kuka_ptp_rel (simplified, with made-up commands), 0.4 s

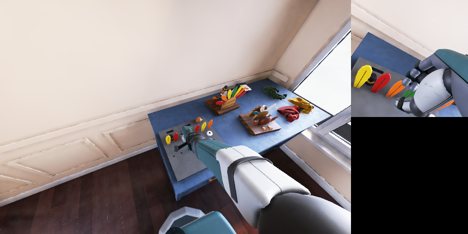R joints -81 24 118 -8 8, 130 558 240, -6 16 -98, 27 95 14, 22, tips 15 28 124, 22 65 125, 4 65 125. Torso joints 667. Base. Head 70 50. Camera -34 244 855, 22 60 -77, 94 -34 0

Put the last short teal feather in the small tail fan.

PTP_REL {A1 1.86, A2 6.01, A3 0.60, A4 -9.45, A5 -15.38}
GRIP(22.4)
